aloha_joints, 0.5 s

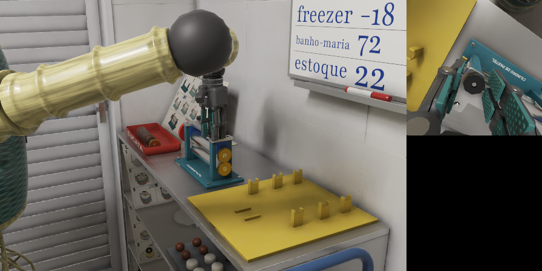R joints 114 41 67 106 105 80 -130, 724 -149 175, 0 0 -100, -16 99 0, 37. Torso joints 696. Base. Camera 88 -1170 546, 48 82 -30, 86 -51 -2
[1.983, 0.718, 1.177, 1.846, 1.837, 1.388, -2.264, 0.33, 0.696, 0.000, 0.000, 0.000]

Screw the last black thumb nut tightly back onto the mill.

[1.978, 0.719, 1.182, 1.846, 1.835, 1.391, -2.348, 0.13, 0.696, 0.000, 0.000, 0.000]
